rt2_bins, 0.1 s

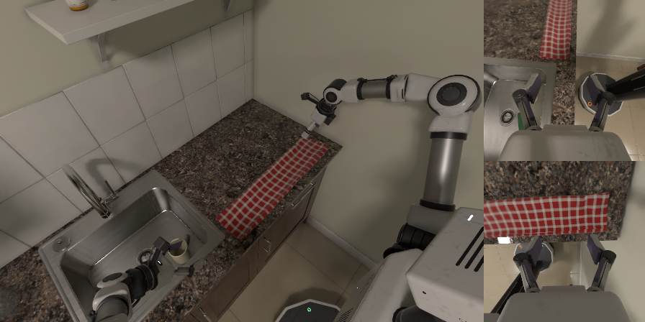R 561 -478 1128, 26 0 -97, 0 -100 0, 80. L 537 183 1121, 2 -82 -58, -100 -4 3, 80. Camera 232 249 1835, 46 -45 -76, -72 -69 -3

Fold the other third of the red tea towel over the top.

1 128 128 128 128 128 128 42 128 128 128 128 128 128 42
